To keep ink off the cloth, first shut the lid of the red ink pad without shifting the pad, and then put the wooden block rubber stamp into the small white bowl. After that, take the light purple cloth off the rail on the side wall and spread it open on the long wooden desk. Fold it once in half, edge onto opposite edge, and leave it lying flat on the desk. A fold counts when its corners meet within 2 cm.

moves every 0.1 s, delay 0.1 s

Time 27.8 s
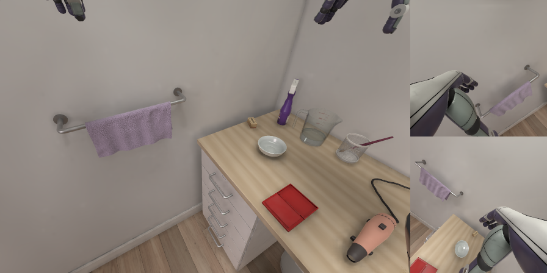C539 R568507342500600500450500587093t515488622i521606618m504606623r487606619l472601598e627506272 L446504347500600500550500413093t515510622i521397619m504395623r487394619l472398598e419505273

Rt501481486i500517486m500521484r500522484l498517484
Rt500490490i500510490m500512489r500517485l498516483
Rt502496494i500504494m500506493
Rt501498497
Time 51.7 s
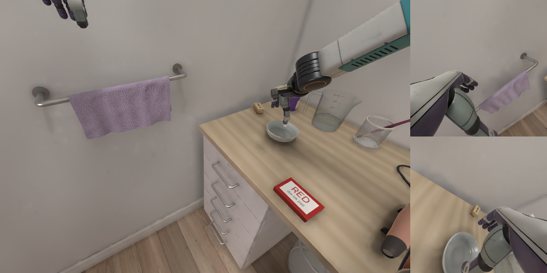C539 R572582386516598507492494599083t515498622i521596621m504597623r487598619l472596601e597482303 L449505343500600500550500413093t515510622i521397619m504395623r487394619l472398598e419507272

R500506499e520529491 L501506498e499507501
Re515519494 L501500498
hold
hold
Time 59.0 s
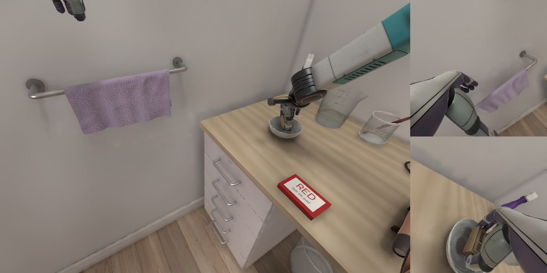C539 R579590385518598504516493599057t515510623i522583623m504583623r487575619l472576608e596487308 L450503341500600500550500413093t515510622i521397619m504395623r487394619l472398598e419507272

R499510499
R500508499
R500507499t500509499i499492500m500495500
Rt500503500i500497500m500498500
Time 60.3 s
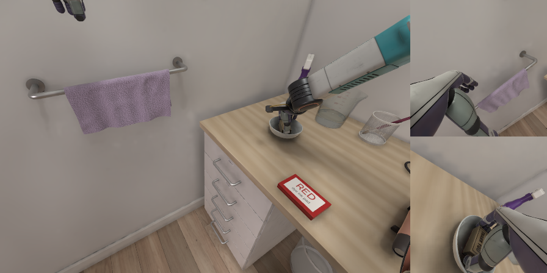C539 R579596385519598504515493599063t515508623i521585623m504587623r487579619l472580607e598492309 L450503341500600500550500413093t515510622i521397619m504395623r487394619l472398598e419507272

Rt501493499i501506499
hold
Rt500500499i500504500r500506500l500506498
Rt500507499i500501500m500499499r500503500l500504499
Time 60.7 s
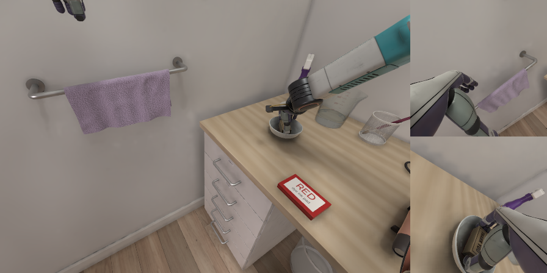C539 R579596385519598504515493599063t515508623i521584623m504587623r487580619l472581607e598492309 L450503341500600500550500413093t515510622i521397619m504395623r487394619l472398598e419507272

Rt501511498i499498500m500497499
Rt501512498i499496500
Rt502507499i500498500m500499500
Rt502503500i500499500
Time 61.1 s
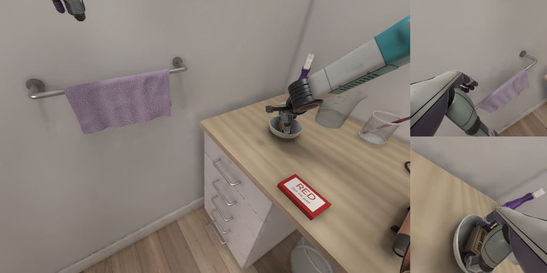C539 R579597385518598504515493599059t514511622i521586623m504585623r487583619l472584606e598492309 L450503341500600500550500413093t515510622i521397619m504395623r487394619l472398598e419507272

Rt501501500m500501500
Rt500501500i500499500m500499500
Rt500501500i500501500m500500499
Rt500499500m500501500r500501500l500501500
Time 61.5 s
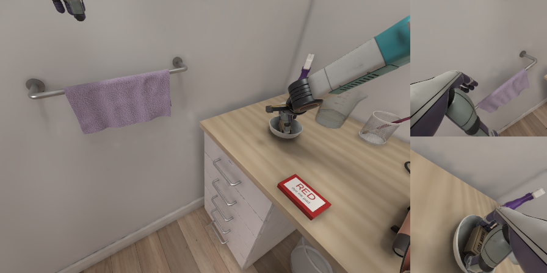C539 R579597385518598504515493599060t514510622i521586623m504585623r487583619l472584606e598492309 L450503341500600500550500413093t515510622i521397619m504395623r487394619l472398598e419507272

Ri500502500r500502500l500502500
Rt500499500i500503500m500502501
Rt500496499i500505499m500503500r500504500l500503499
Rt500495499i500507499m500504500r500504500l500503499
Rt501494499i500509499
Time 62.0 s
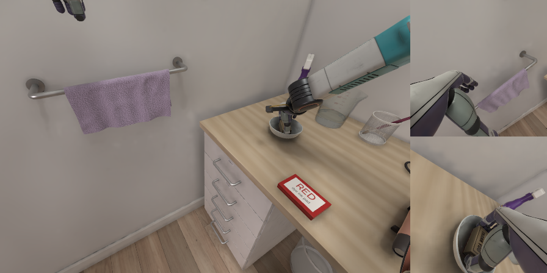C539 R579596385518598504515493599062t514510622i521585623m504588623r487585619l472587605e598492309 L450503341500600500550500413093t515510622i521397619m504395623r487394619l472398598e419507272

Rt501493499i500510498r500504500
R500500500t501492499i500511498m500503500r500505500
R500493500500500501500t502489499i500514497m500505500r500510500l500503499e497493498
R501486500499500502500t503488499i500515497r500511500e494486495
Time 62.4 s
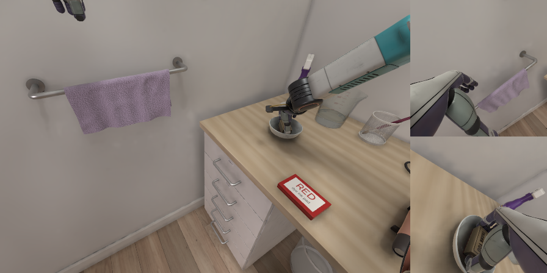C539 R579596385518598503516494599063t513509622i520586623m504588623r488586620l472589604e598492309 L450503341500600500550500413093t515510622i521397619m504395623r487394619l472398598e419507272

R501483501497501504500t503486498i501517495m500507500r500513499l500505498e491482495
R501486501495502507500m500502500r500503500l500503499e488482497
R500490501t501488498i501511496m500504500r500502500l500505498
Rt500496501i500501500m500506500r500503500l500506497
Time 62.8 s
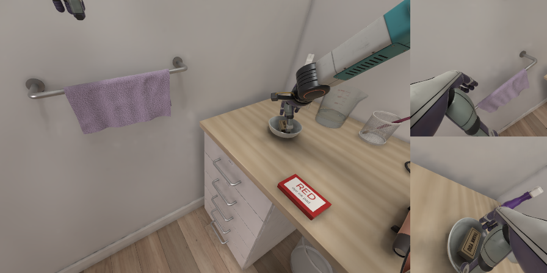C539 R579590385511599498517500598090t516495620i521605619m504595623r488598619l472593603e594485308 L450503341500600500550500413093t515510622i521397619m504395623r487394619l472398598e419506272

Rt499497502i500500499m500509500r500507500l500507496
Rt499496500i500502498m500510498r500507499l500507496
Rt499493498i500507496m500511497r500510496l500508495
Rt499491496i500508495m500511495r500510495l501506496
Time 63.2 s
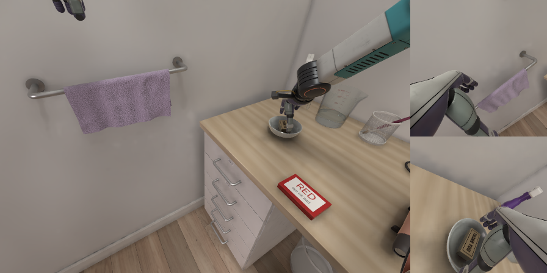C539 R579589385511599498517500598093t515489621i521607618m504605622r488605619l472602598e593484307 L450503341500600500550500413093t515510622i521397619m504395623r487394619l472398598e419506272

Rt500489495i500512492m500511494r500509495l500508494
Rt500489495i500511491m500510492r500508495l499510491
Rt499489492i500510491m500510492r500510493
Rt500494495i500505496r500508494
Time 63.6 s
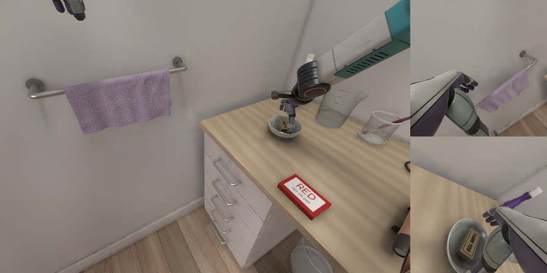C539 R579589385511599498517500598093t515475616i521621608m504619614r487617612l471613590e593484307 L450503341500600500550500413093t515510622i521397619m504395623r487394619l472398598e419506272

Ri500501499r500506495l499504495
Rt501500498r500503498
hold
Rl500501500
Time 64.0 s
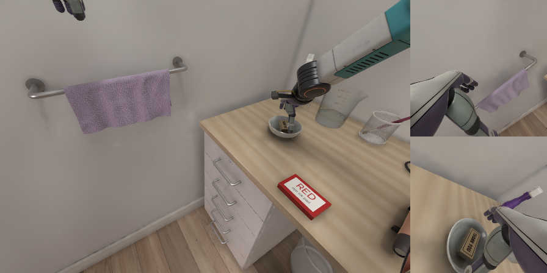C539 R579589385511599498517500598093t515471610i521623606m503624610r487624607l470618584e593484307 L450503341500600500550500413093t515510622i521397619m504395623r487394619l472398598e419506272

Rl500499501
Rl500500501
R500500500l500501499
R500504500l500501499
R500508500
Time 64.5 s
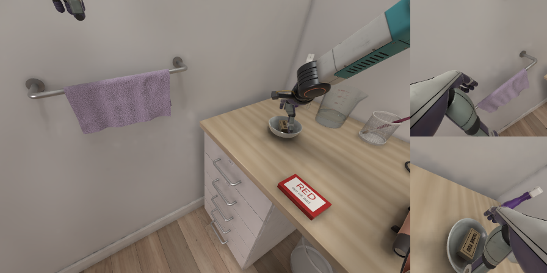C539 R579590385511599498517500598093t515471610i521623606m503624610r487625607l470618585e593484307 L450503341500600500550500413093t515510622i521397619m504395623r487394619l472398598e419506272

R500513500
R499515500
R499514500
R499510500
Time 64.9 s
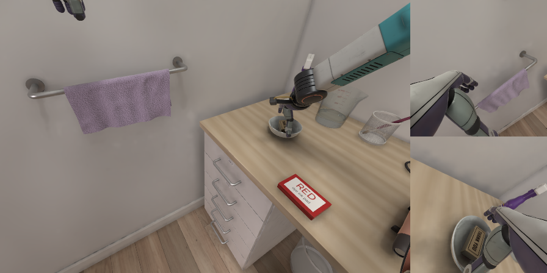C539 R579595385511599498517500598093t515471610i521623606m503624610r487625607l470619584e595489309 L450503341500600500550500413093t515510622i521397619m504395623r487394619l472398598e419506272

R500505500
hold
hold
Rt500501500i500498501m501499501r500498502l500500501
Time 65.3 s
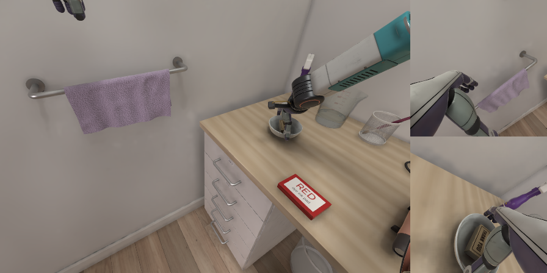C539 R579598385511599498517500598093t515469609i521623606m503624610r487625607l470619584e596491310 L450503341500600500550500413093t515510622i521397619m504395623r487394619l472398598e419506272

Rt500501500i500495504m501495504r500494504l501497504
Rt500501500i500492506m500492506r500491506l502494506
Rt501500500i500490507m500490507r500490507l501492508
Ri500489507m500489507r500489507l501490508
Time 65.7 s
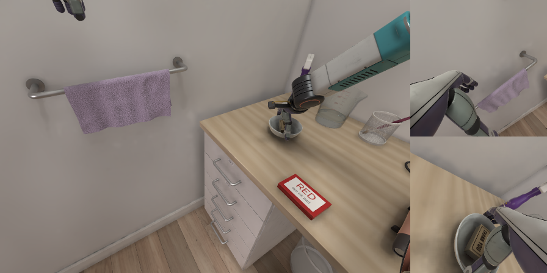C539 R579598385511599498517500598093t514469609i521618609m504620613r487619610l471616587e596491310 L450503341500600500550500413093t515510622i521397619m504395623r487394619l472398598e419506272

Rt500502501i500498501m500501499r500497502l500496504
Rt500506504i500501498m500503497
Ri500501498
Rt501507504i500499500m500500499l500499500
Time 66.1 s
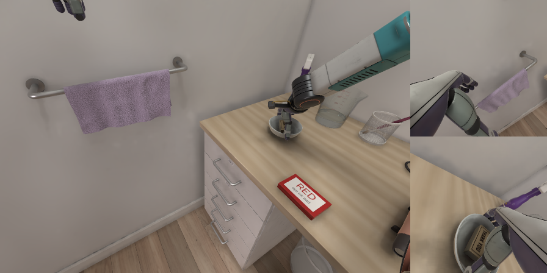C539 R579598385511599498517500598093t515469609i521614613m504615616r487612615l471608594e596491310 L450503341500600500550500413093t515510622i521397619m504395623r487394619l472398598e419506272

Rt500507504m500499501r500499501l500499501
Rt500506504
hold
hold
R500500500500500500500r500498501
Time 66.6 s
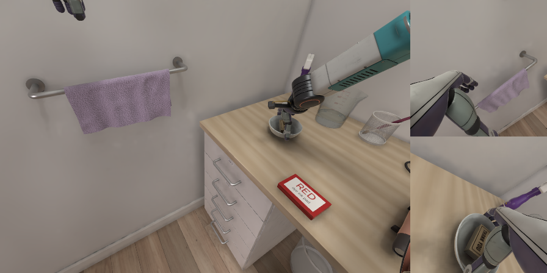C539 R579598385511599498517500598093t515471611i521614612m504615616r487613615l471608594e596491310 L450503341500600500550500413093t515510622i521397619m504395623r487394619l472398598e419506272

hold
Ri500498501
hold
R500500500500500500500
Rt500504502
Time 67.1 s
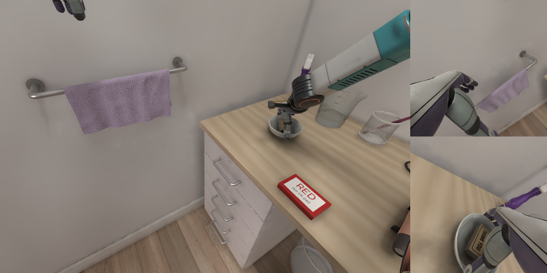C539 R579598385511599497518501598093t515472611i521614612m504615616r487613616l471608594e596491310 L450503341500600500550500413093t515510622i521397619m504395623r487394619l472398598e419506272

Rr501497501
hold
Ri500498501r500498501
Rr500499500
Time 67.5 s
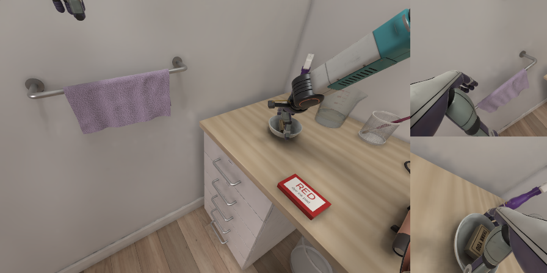C539 R579597385511599497517501598093t515472611i522614612m504615616r488612616l471608594e595491311 L450503341500600500550500413093t515510622i521397619m504395623r487394619l472398598e419506272

Rt499504502
R499500500
Rt499503501
Rt500501500i500499500r500500501
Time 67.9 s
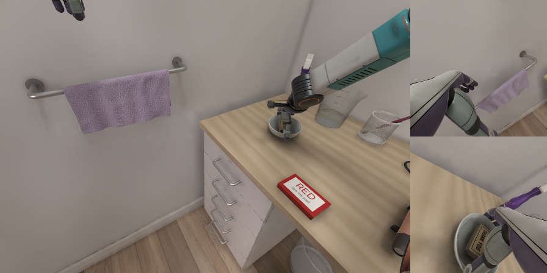C539 R578597385511599497517501598093t515472611i522614612m504615616r487612615l471608594e595491311 L450503341500600500550500413093t515510622i521397619m504395623r487394619l472398598e419506272

Rt501500500i500501500r500501500
Rt501499499i500501499m500501499l500501499
Ri500502499m500502499r500501499
Rt501498499m500502498r500502499l500502498
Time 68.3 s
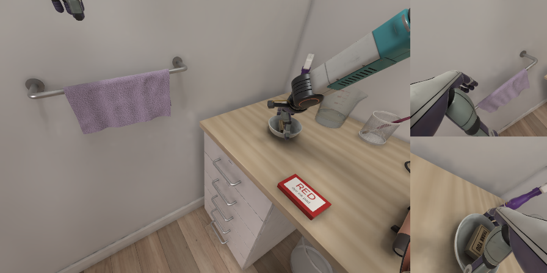C539 R578597385511599497517501598093t514471610i522615611m504616616r487613615l471608594e595491311 L450503341500600500550500413093t515510622i521397619m504395623r487394619l472398598e419506271

Rt501496497i500503497m500504497r500503497l500503497
Rt501494496i500504497m500504497r500504497l500504497
hold
Rt501496497
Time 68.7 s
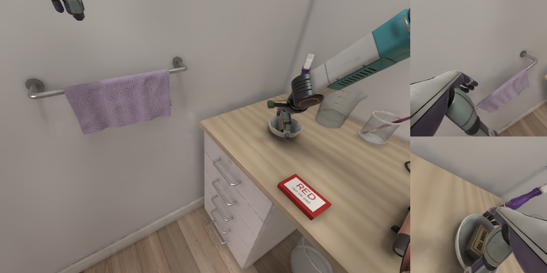C539 R578598385511599497517501598093t515466607i522619609m504620613r487617612l471612591e595491311 L450503341500600500550500413093t515510622i521397619m504395623r487394619l472398598e419506271

Rt501500500i500504497m500504497r500503498l500501499
R501501496t500502502m500505497r500506495l500503497
R501502494501500501500t500502501i500500501m500499501r500498502l500498501
R500501495t499505503i500494505m500494505r500492505l500494505
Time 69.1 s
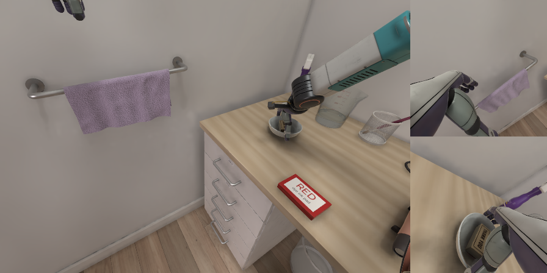C539 R579598384511599497517501598093t515466607i522622606m504624610r487622609l471614589e596491310 L450503341500600500550500413093t515510622i521397619m504395623r487394619l472398598e419506271

Rt500506506i500491508m500490508r500488508l500491507
R500499499t500510508i500498502m500489508r500497502l500490507 L500499499
Rt500504504i500498500m500501499r501499501l500502499
R501502499t499504500i500497500m500502497 L501500501
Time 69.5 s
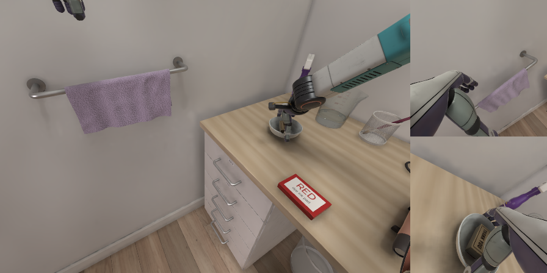C539 R578598384510599498517500598093t515471612i522618611m504617617r487615614l471604597e598492309 L450503341500600500550500413093t515510622i521397619m504395623r487394619l472398598e419506272

Rt499502499m500501497r501498500
Rt499506502i500494504m500496502r500495502l501500500
Rr500496502l500497502
Rt500507504r500499501
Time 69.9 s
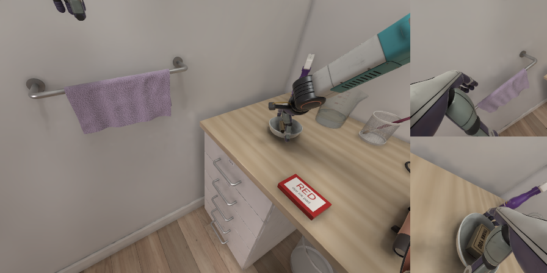C539 R578598384510599498518500598093t515470610i522616611m504617615r487614614l472609593e597492309 L450503341500600500550500413093t515510622i521397619m504395623r487394619l472398598e419506272

R501502499t500508504r500498501
Rt500507504i499495502
R501502499t500505503i499498500m500500499r500500499l500503498
R501501499t500502501i500503497m500504497r501502498l499508493
R501498499t500500499i500506495m500506495r501506495l500509492
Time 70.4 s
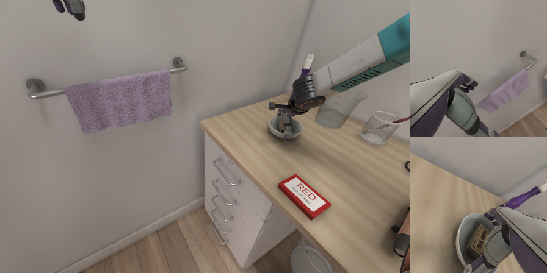C539 R578598384510599498517500598093t515471611i521617611m504617615r487615614l471608594e597491309 L450503341500600500550500413093t515510622i521397619m504395623r487394619l472398598e419506272

R501494500m500506496l500507493
Rr500508494l500505495
Rr500505497
R499500500t501500502i500498501m500498501r500499501l500501500 L500500500
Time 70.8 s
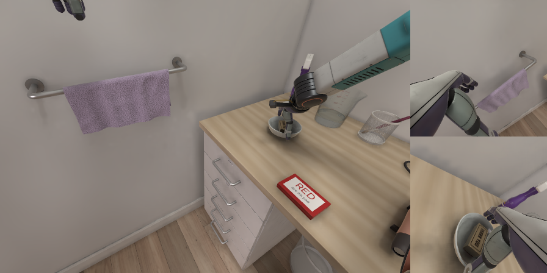C539 R579596383510599498517500598093t515472611i521622607m504624611r488622608l470617585e597490309 L450503341500600500550500413093t515510622i521397619m504395623r487394619l472398598e419506272

Rt500504504i500495504m500494504r500493505l501496504 L499500500
R499499500t500509506i500491507m500491507r500490507l501493507
Rt500511506i500490507m500489507r500489507l501491508
Ri500489507m500498501r500489507l501490508
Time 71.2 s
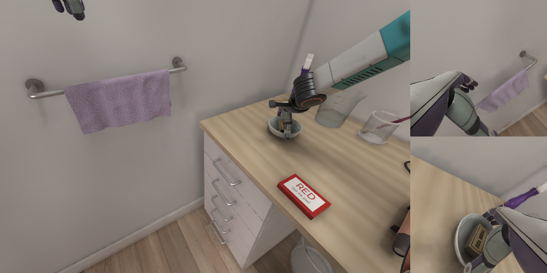C539 R578596384510599498517500599093t515477615i521616612m504618616r488615613l471613590e597490309 L450503341500600500550500413093t515510622i521397619m504395623r487394619l472398598e419506272

Rt500504504i500499500m500499499r500498502l500496503
R501501498500501500500t500501500i500498500m500498500
Rt500504501i500496501m500496501
Rt500506501
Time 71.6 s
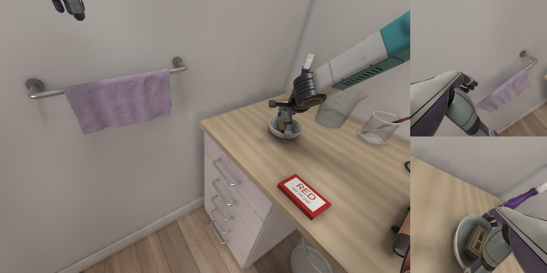C539 R578596384510599498518500598093t515481618i521613613m504616616r488612616l471607595e597490308 L450503341500600500550500413093t515510622i521397619m504395623r487394619l472398598e419506271

Rt500507503i500491504m500493503r500494502l500499501 L500499500
Rt500510503i500490504m500492504l500496503
Rt500511503r500496502l500495503
Rt499513503i499492504r501500500l500496503
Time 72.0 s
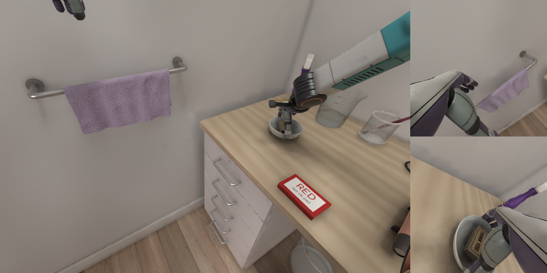C539 R579596384510599499518499598093t516482618i522610615m504613618r487609617l471605596e597490308 L450503341500600500550500413093t515510622i521397619m504395623r487394619l472398598e419506271

R500500499
R500493499t500513503r500498501
R500487502 L500500500
R499483513e484487504 L500500500
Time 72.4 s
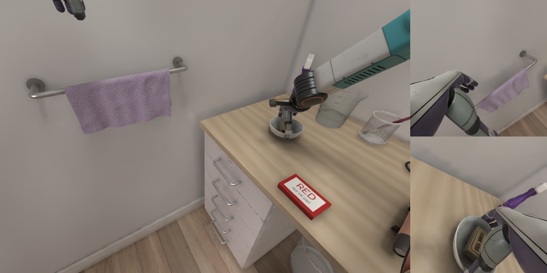C539 R578594383510599498518500598093t516484619i521611615m504613619r488609617l471602598e597489308 L450503341500600500550500413093t515510622i521397619m504395623r487394619l472398598e419506271

R498485523t499511503r500497501e477491511
R497491532e476500517
R496497536e476508521
R495498537
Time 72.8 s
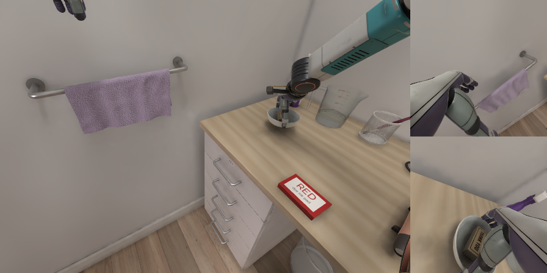C539 R578590395510599498518500598093t516484619i521611615m504613619r487609618l471602598e589486312 L450503341500600500550500413093t515510622i521397619m504395623r487394619l472398598e419506271

R495498538t498512503i500492503
R495498539 L499499499
R495499538
R495499538
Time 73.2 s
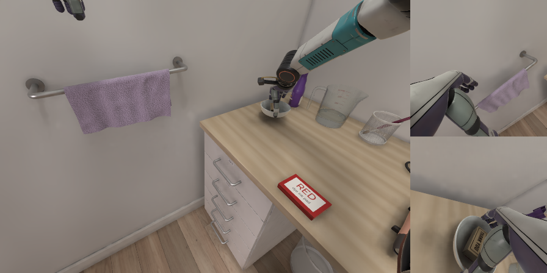C539 R575590412510599498518501598093t516484619i521611615m504613619r487609618l471602598e581495321 L450503341500600500550500413093t515510622i521397619m504395623r487394619l472398598e419506271

R496498537
R497499535
R497502530
R499508518t497513503m501495502
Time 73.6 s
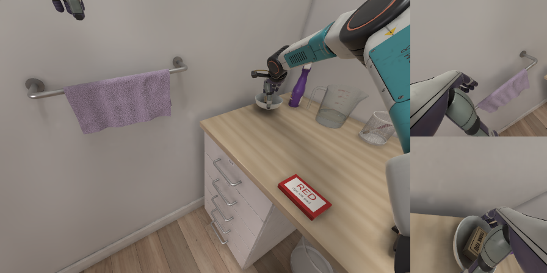C539 R573590428510599497518501598093t516484619i521611615m504613619r487609618l471602598e576509328 L450503341500600500550500413093t515510622i521397619m504395623r487394619l472398598e419506271

R500512507 L501499499
R500512503
R498509501t500510503i500495502m500496501 L499500499
R498504500t500503501i500498501m500498500r500499500
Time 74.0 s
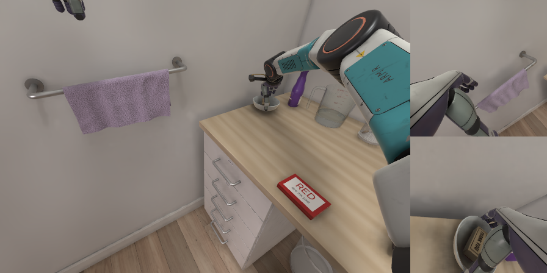C539 R573595432510599498518500598093t514484619i521611615m504613619r487609618l471602598e571519332 L450503341500600500550500413093t515510622i521397619m504395623r487394619l472398598e419506271

Rt501500500i500501500m500500499r500500499
Rt501499500m500501500r500501500l500501499
Rt499499499i500500499m500501499r500501500
Rt499499499i500500499m500501499r500501500l500502499 L500499500
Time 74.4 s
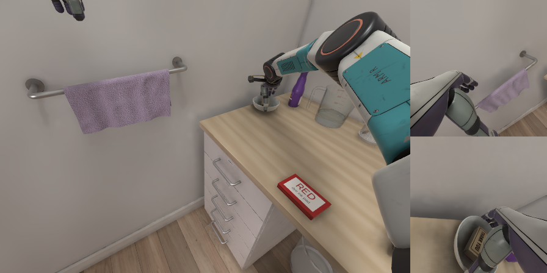C539 R573596432510599498518500598093t515482618i521613615m504615618r487611617l471602598e571519332 L450503341500600500550500413093t515510622i521397619m504395623r487394619l472398598e419507272

Rt501498498i500502498m500503498r500502498l500503498 L501499500
Rt503493497i500507495m500506496r501507495l501505496
Rt500490495i500508494m500507495r501509493l499512490
Rt500494497i500505496m500504496r500508494
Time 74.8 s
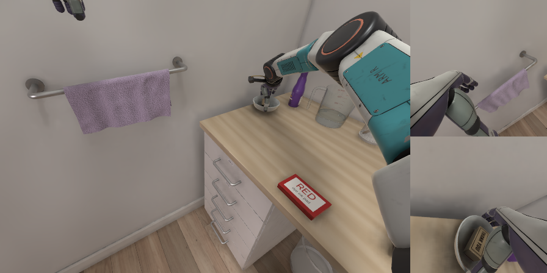C539 R573596432510599498518500598093t516477616i521618611m504619615r487616613l472607595e571519332 L450503341500600500550500413093t515510622i521397619m504395623r487394619l472398598e419506272

Ri500501498l499507494
Ri500499500
hold
Rl500501499
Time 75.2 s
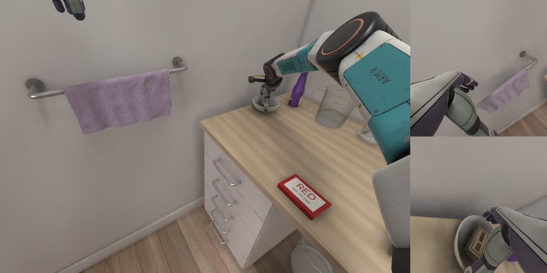C539 R573596432510599498518500598093t515473613i521620608m504622612r487622609l471616587e571519332 L450503341500600500550500413093t515510622i521397619m504395623r487394619l472398598e419506272

hold
hold
hold
R500499500 L500500500
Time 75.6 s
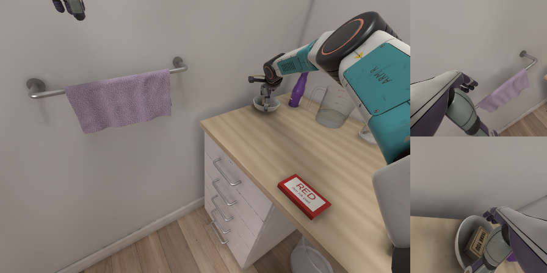C539 R573596432510599498518500598093t515473613i521620608m504622612r487622609l470616586e571519332 L450503341500600500550500413093t515510622i521397619m504395623r487394619l472398598e419506272

R501499500 L501500501
R501495500 L498502499502500498500t500499500i500501500r500502500l500501501e493501496
R501488500 L494508496504499494500t500492501i500504501m500502500e480507490
R499479498t500501501m500499500r500499501l501499501 L489514494507499491500t500499500i500501500m500501500r500501500e472512484
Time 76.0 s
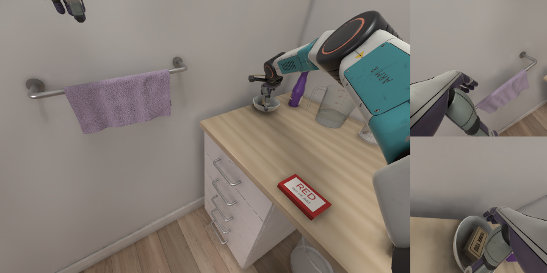C539 R573595432510599498518500598093t515473613i521620608m504622612r487622609l470616586e571519332 L449504341502600502550501413093t515509622i521397619m504395623r488396620l472399599e418507271

R496472494500499501500t500504503i500498501m500498501 L486518493509499489500t500497500i500502501m500504500r500503500l500502501e467519480
R491471486500498504500t500500501i500499501l501498502 L486519492509498487500t500497499m500505500r500505500l500503502e467521477
R484475475500498508500t500504501i500496503m500496503r500496503l501496504 L486520493508498487500i500502501m500505500e468522474
R479477468500497511500i500496503m500496503r500495504l501495504 L487518493509498488500t500496500i500503501m500505500r500504500e473523476
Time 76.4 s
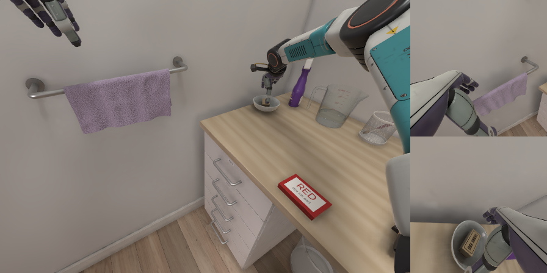C539 R571585429507600498517501599093t515475616i521619609m504620613r487621610l471615588e576509329 L445511339517598513552502415090t515505622i521400620m504399623r488399620l472401600e404514262

R478481465499497512500i500495504m500496504r500495504l500495504e528473477 L486520492509498487500t500496500i500504501m500505500r500505500l500503501e476531477
R476483468499497513500t500505501i500494504m500494504r500494504l500496504e525479478 L487520494509499487500t500495500i500504501m500505500l500504502e479533476
R474485469499497513500t499507503r500493504l500495504 L486520493509499488500t500495500i500504501m500505500r500504500l500502501
R473488472499496513500t500510505i500494504m500493504r500493504l500495504 L487520493509498488500t500496500i500505501m500505500r500504500l500503501
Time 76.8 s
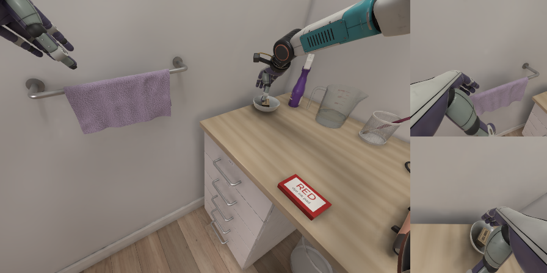C539 R559575413487599498511503599093t515480617i521612614m504614618r487614615l472609593e588497319 L439521336537588529555504416078t515499622i521404621m504406623r488405620l472405602e393527251

R471490476500496513500t500509505i500492505m500492505r500494503l500496503 L487520494509498487500t500496500i500507501m500505500r500504500
R469494480500497514500t500507503i500490505m500490504r500493502l500495504 L487520494509499488500t500497500i500508501m500505500r500504500l501505502
R468497482499496514500t500505501i500494503m500494502l500495503 L487520494509499488500t500497500i500506501m500505500r500504500
R467498483499496515500t500506500i500494502m500495500r500493501l500493504 L487520494509498487500t500497500i500506500m500505500r500504500l500504502
